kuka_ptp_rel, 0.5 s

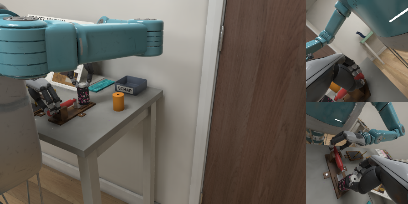R joints 95 20 -93 83 119 -66 -65, 458 2 894, 0 0 -100, -50 87 0, 20, tips 16 29 124, 24 64 125, 6 63 125. L joints 92 45 -119 131 44 -9 18, 305 6 850, 0 -40 -92, 1 92 -40, 17, tips 15 -31 124, 23 -63 126, 6 -64 125. Torso joints 250. Base. Camera -216 -665 1277, 78 43 -45, 49 -87 1

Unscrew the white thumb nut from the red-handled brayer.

R: PTP_REL {A1 0.39, A2 -21.91, A3 -0.49, A4 -28.74, A5 -2.17, A6 -36.52, A7 -52.74}
R: GRIP(4.4)
L: PTP_REL {A1 0.03, A2 0.08, A3 0.19, A4 0.25, A5 -0.02, A6 -0.26, A7 0.08}
L: GRIP(2.6)
L: SET_thumb({thumb_x 1.0, thumb_y -1.4, thumb_z -0.4})
SET_torso({t1 -0.9})
